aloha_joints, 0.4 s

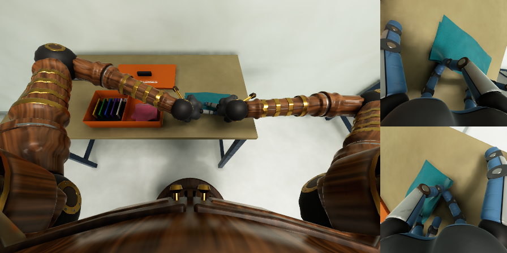R joints 55 78 -116 140 25 -93 -74, 574 -213 876, 60 -15 -78, -76 20 -62, 0, tips 0 -10 178, 122 0 174, 0 9 177, -125 0 173. L joints 28 86 -116 132 30 -80 -77, 574 -15 876, 59 -16 -79, 76 -20 62, 0, tips 0 10 178, 123 0 174, 0 -9 177, -127 0 172. Torso joints 301. Base. Head 0 61. Camera 101 -1 1527, 48 0 -88, 0 -100 0
[0.483, 1.500, -2.025, 2.310, 0.523, -1.393, -1.340, 0.00, 0.000, 0.010, 0.178, 0.123, 0.000, 0.174, 0.000, -0.009, 0.177, -0.127, 0.000, 0.172, 0.960, 1.370, -2.030, 2.442, 0.435, -1.616, -1.294, 0.00, 0.000, -0.010, 0.178, 0.122, 0.000, 0.174, 0.000, 0.009, 0.177, -0.125, 0.000, 0.173, 0.301, 0.000, 0.000, 0.000, -0.001, 1.066]

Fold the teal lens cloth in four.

[0.482, 1.501, -2.023, 2.309, 0.528, -1.392, -1.343, 0.17, 0.000, 0.025, 0.179, 0.146, 0.000, 0.158, 0.000, -0.026, 0.179, -0.145, 0.000, 0.158, 0.958, 1.371, -2.026, 2.439, 0.443, -1.617, -1.297, 0.18, 0.000, -0.026, 0.179, 0.146, 0.000, 0.157, 0.000, 0.026, 0.179, -0.145, 0.000, 0.158, 0.301, 0.000, 0.000, 0.000, -0.001, 1.065]
